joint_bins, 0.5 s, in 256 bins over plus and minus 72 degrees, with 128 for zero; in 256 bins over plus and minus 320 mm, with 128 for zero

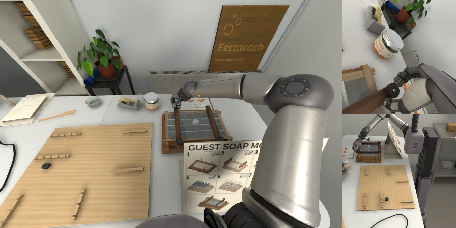R joints 130 28 35 95 104 26 -145, 585 -83 103, 1 -1 -100, 92 38 0, 36, tips 13 15 104, 20 64 105, 5 64 105, -8 33 55. Torso joints 841. Base. Head -6 49. Camera 129 -10 561, 66 -6 -75, -10 -100 0

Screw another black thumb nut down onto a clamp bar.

128 128 128 128 128 128 128 85 128 130 128 128 126 128 128 126 128 128 128 128 128 128 128 128 128 128
